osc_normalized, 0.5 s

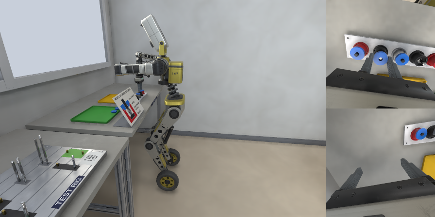R 336 -348 172, 0 0 -100, -9 100 0, 110. L 275 -109 70, 0 0 -100, 9 100 0, 38. Base. Camera -151 1414 449, 12 -93 -34, -99 -13 0

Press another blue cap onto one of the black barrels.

[0.000, 0.000, 0.000, 0.000, 0.000, 0.000, -1.00, 0.000, 0.000, -0.046, 0.000, 0.000, 0.000, 1.00, 0.000, 0.000, 0.000]
